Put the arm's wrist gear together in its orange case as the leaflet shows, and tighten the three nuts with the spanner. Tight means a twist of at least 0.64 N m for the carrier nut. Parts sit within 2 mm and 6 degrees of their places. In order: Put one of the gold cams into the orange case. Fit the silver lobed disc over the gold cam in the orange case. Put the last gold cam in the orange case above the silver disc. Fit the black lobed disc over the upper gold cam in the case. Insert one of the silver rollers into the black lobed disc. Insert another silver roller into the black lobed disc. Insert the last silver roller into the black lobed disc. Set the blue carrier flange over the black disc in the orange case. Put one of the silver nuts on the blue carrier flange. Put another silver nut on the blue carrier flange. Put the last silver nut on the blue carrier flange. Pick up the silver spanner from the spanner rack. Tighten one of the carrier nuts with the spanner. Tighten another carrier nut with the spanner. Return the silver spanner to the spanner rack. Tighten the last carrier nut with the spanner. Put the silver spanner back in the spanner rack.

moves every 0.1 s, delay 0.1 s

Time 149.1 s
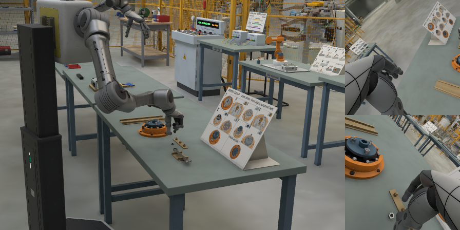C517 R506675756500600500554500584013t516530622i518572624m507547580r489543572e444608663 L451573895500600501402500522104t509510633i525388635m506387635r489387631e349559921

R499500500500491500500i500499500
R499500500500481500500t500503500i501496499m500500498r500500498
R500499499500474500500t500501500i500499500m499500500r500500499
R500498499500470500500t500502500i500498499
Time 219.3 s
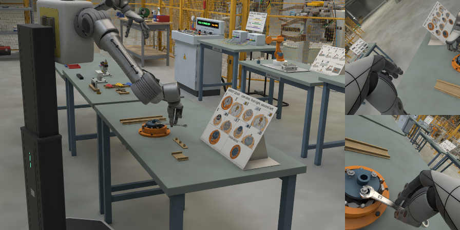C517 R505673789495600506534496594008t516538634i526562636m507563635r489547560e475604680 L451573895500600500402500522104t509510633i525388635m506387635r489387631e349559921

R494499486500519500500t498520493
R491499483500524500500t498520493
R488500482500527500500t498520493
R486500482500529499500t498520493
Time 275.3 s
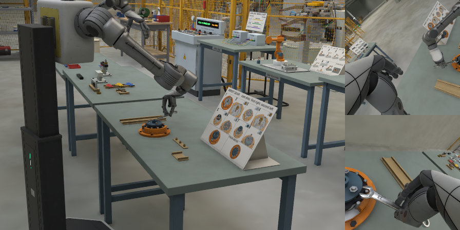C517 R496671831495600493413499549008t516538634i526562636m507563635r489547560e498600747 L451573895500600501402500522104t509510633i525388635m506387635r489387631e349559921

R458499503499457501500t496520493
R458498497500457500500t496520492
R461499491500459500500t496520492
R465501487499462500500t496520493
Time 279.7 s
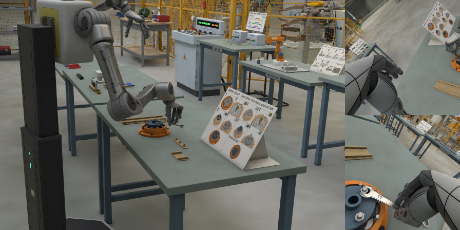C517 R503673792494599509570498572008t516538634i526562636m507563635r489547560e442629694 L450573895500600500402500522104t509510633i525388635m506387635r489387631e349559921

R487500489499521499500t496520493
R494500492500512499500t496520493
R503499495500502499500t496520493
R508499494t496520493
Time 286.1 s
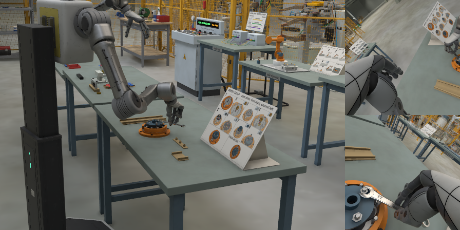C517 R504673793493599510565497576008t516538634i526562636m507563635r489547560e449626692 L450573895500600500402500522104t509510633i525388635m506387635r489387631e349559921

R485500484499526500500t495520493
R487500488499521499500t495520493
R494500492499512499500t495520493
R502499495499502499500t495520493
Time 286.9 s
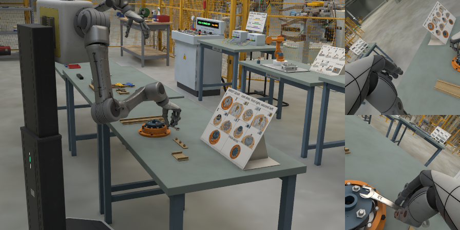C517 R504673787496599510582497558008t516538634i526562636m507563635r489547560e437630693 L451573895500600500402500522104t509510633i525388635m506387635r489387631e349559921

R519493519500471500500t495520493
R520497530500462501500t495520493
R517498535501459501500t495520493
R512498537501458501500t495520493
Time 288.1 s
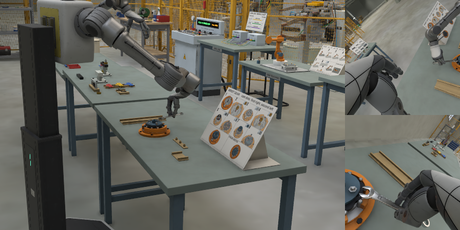C517 R502671828491599494427497568008t516538634i526562636m507563635r489547560e500599737 L451573895500600501402500522104t509510633i525388635m506387635r489387631e349559921

R462497516500458500500t495520493
R459499510499457500500t495520493
R457499504499457500500t495520493
R457499498499457500500t495520493
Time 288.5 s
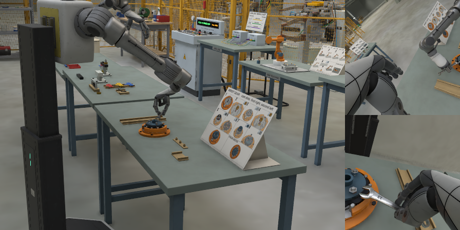C517 R486671833497599490401498512008t516538634i526562636m507563635r489547560e497597757 L450573895500600501402500522104t509510633i525388635m506387635r489387631e349559921

R460499492499459500500t495520493
R465501486499462500500t495520493
R473502484499468501500t495520493
R482504482499474501500t495520493e496498511
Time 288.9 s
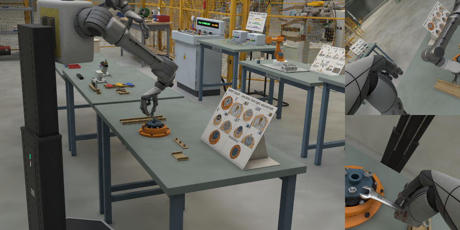C517 R472672829502599490409498458008t516538634i526562636m507563635r489547560e494597765 L450573895500600500402500522104t509510633i525388635m506387635r489387631e349559921

R490503487499483500500t495520493
R496501494t495520493
Rt495520493
Rt495520493
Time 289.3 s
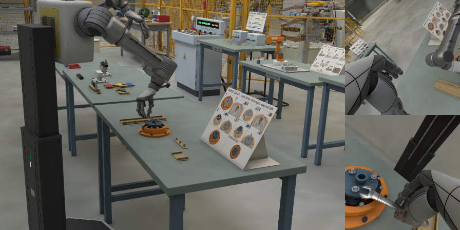C517 R469673826504599490417498445008t516538634i526562636m507563635r489547560e493597767 L450573895500600500402500522104t509510633i525388635m506387635r489387631e349559921

R500499498t495520493
R501499497t495520493
R502499496t495520493
R503500494500499500500t495520493
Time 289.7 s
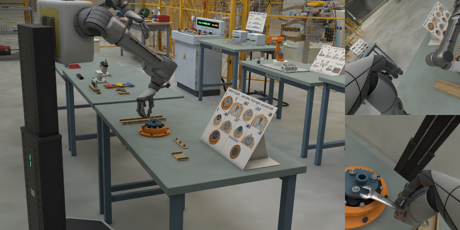C517 R470673825504599489416497445008t516538634i526562636m507563635r489547560e494597766 L450573895500600500402500522104t509510633i525388635m506387635r489387631e349559921

R505500493t495520493
R506499494t495520493
R505499495t495520493
R506499498500505500500t495520493
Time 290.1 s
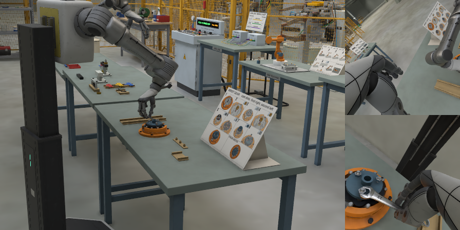C517 R472673823504599489417497444008t516538634i526562636m507563635r489547560e495596765 L450573895500600500402500522104t509510633i525388635m506387635r489387631e349559921

R509499503500512500500t495520493
R513498506501519500500t495520493
R517499507501525500500t495520493
R520500506500529500500t495520493
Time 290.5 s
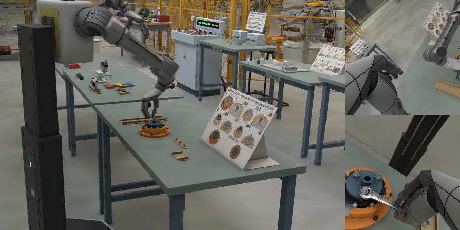C517 R477673826501599489405497468008t516538634i526562636m507563635r489547560e496597761 L450573895500600500402500522104t509510633i525388635m506387635r489387631e349559921

R523499505500531500500t495520493
R525499502501533500500t495520493
R526499499501534500500t495520493
R526499495501534500500t495520493
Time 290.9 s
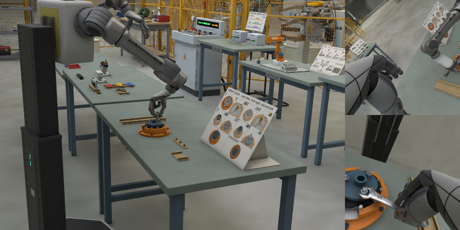C517 R488673828495599489401497516008t516538634i526562636m507563635r489547560e498598752 L450573895500600500402500522104t509510633i525388635m506387635r489387631e349559921

R524499492501533500500t495520493e505502466
R524500489500534499500t495520493
R523500487500534499500t495520493
R521499484501534500500t495520493
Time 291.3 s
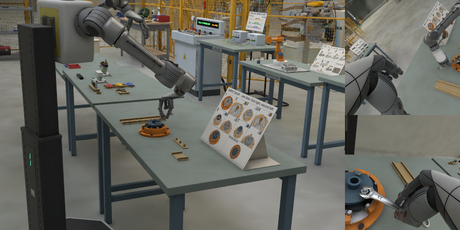C517 R498673824491599492421498562008t516538634i526562636m507563635r489547560e499599736 L450573895500600500402500522104t509510633i525388635m506387635r489387631e348559921

R519499482501533500500t495520493
R516500479501533500500t495520493
R513499477501534499500t495520493
R511499475501534499500t495520493
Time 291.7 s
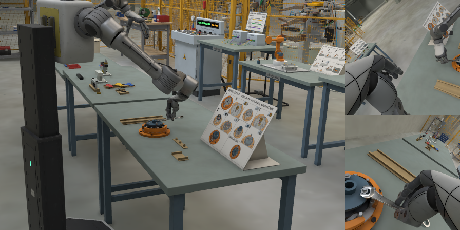C517 R506673816489599497461498592008t516538634i526562636m507563635r489547560e495602716 L451573895500600500402500522104t509510633i525388635m506387635r489387631e348559921

R507500475501533500500t495520493
R504500474501533500500t495520493
R501500474500533499500t495520493
R497500473500534499500t495520493
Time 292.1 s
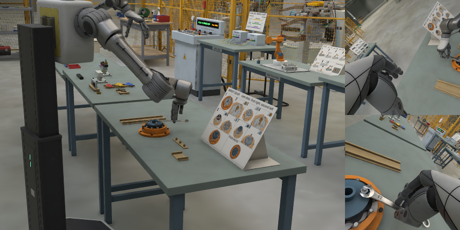C517 R508673806489599503509498600008t516538634i526562636m507563635r489547560e483608698 L451573895500600500402500522104t509510633i525388635m506387635r489387631e349559921

R494500474500534499500t495520493
R491500475500534499500t495520493e437536487
R488500477500533499500t495520493e432536496
R486500478500532499500t495520493e434532503
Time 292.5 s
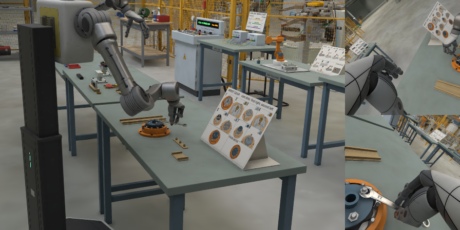C517 R505673795492599508556498583008t516538634i526562636m507563635r489547560e458622691 L450573895500600500402500522104t509510633i525388635m506387635r489387631e349559921

R485500481500530499500t495520493
R485499485499526499500t495520493
R487500489499521500500t495520493
R494500492499512500500t495520493m500494498
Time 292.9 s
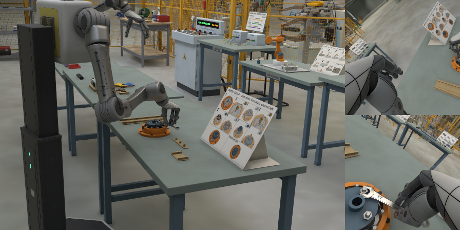C517 R500673789496599511583498555008t516538634i526562636m507563635r489547560e434631695 L450573895500600500402500522104t509510633i525388635m506387635r489387631e349559921

R502499494499503499500t495520493
R509499494500498499500t495520493
R511499493500498500500t495520493m499493497
R513496498500492500500t495520493
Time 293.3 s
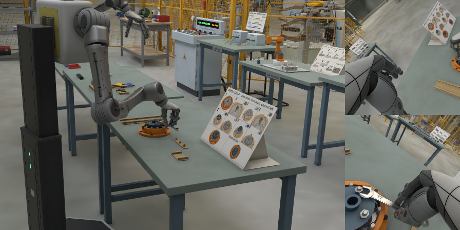C517 R503673786496599510584498554008t516538634i526562636m507563635r489547560e435631694 L451573895500600500402500522104t509510633i525388635m506387635r489387631e349559921

R516492508500482500500t495520493
R519492519500471500500t495520493
R520496529500462500500t495520493
R517498535501458501500t495520493
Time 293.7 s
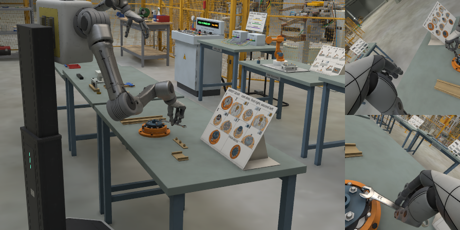C517 R510672794493600507557498582008t516538634i526562636m507563635r489547560e460621691 L450573895500600501402500522104t509510633i525388635m506387635r489387631e349559921

R512497537501458501500t495520493
R506497538501458501500t495520493
R499496539501458501500t495520493e557466548
R492496539501458501500t495520493e543476557
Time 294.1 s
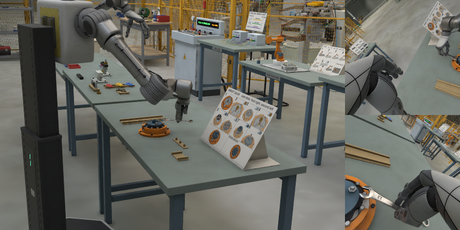C517 R514672810490599502497498600008t516538634i526562636m507563635r489547560e490604705 L451573895500600501402500522104t509510633i525388635m506387635r489387631e349559921

R484496539501457501500t495520493e531483563
R478496536500457500500t495520493
R473497532500457500500t495520493
R468498528500457501500t495520493
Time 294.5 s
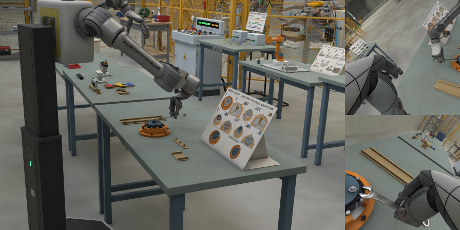C517 R505672825491599495439498579008t516538634i526562636m507563635r489547560e500599730 L451573895500600501402500522104t509510633i525388635m506387635r489387631e349559921

R464497523500457501500t494520493
R461497516500457500500t494520493
R459497510500457500500t494520493
R457498504499457500500t494520493
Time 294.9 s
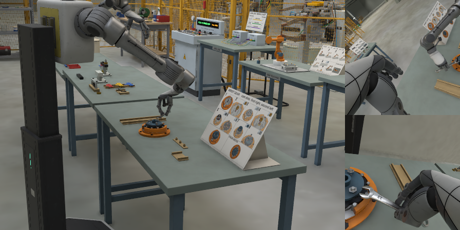C517 R490671833495600491404498527008t516538634i526562636m507563635r489547560e499597753 L450573895500600501402500522104t509510633i525388635m506387635r489387631e349559921

R458499498499458500500t494520493
R460500492499459500500t494520493
R465501487499462500500t494520493e491497525
R473502484499468500500t494520493
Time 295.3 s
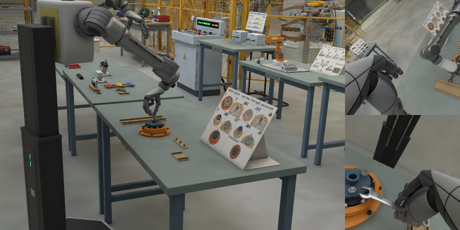C517 R474671831502599490405498468008t516538634i526562636m507563635r489547560e495596765 L450573895500600500402500522104t509510633i525388635m506387635r489387631e349559921

R482504482499474501500t494520493
R490503486499483501500t494520493
Rt494520493
Rt494520492m500492496
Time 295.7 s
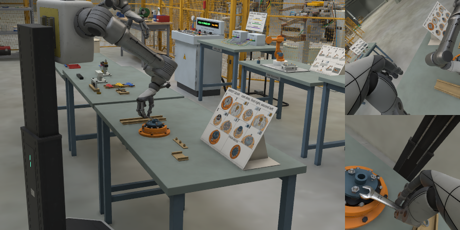C517 R469673826504599490416497445008t516538634i526562636m507563635r489547560e494596767 L450573895500600500402500522104t509510633i525388635m506387635r489387631e349559921

Rt494520492
Rt494520493
R500499497t494520493m499493497
R503499496501501501500t494520493
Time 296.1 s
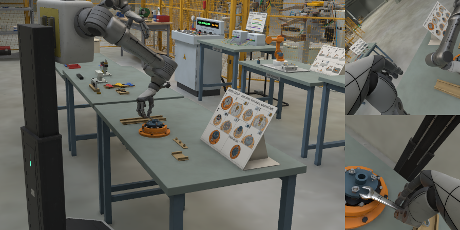C517 R469673826503599489416497445008t516538634i526562636m507563635r489547560e494596767 L450573895500600500402500522104t509510633i525388635m506387635r489387631e349559921

R505499495t494520493
R506499494t494520493
R506499494501500500500t494520493
R505499494t494520493
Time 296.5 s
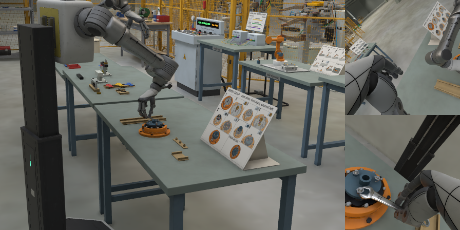C517 R472673824502600491416497446008t516538634i526562636m507563635r489547560e495596764 L450573895500600500402500522104t509510633i525388635m506387635r489387631e349559921

R506499498500505500500t494520493
R508499503500512500500t494520493
R512499506500519500500t494520493
R516499507500524500500t494520493
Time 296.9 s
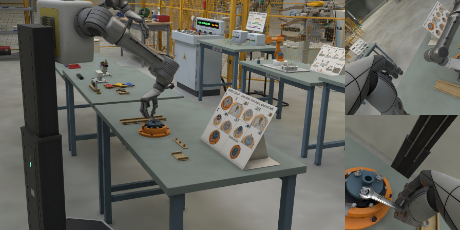C517 R475673825501600490408497461008t516538634i526562636m507563635r489547560e496596762 L450573895500600500402500522104t509510633i525388635m506387635r489387631e349559921

R521499506501529500500t494520493
R524499504501532500500t494520493
R525499502501533500500t494520493
R525499499501533500500t494520493e507501474
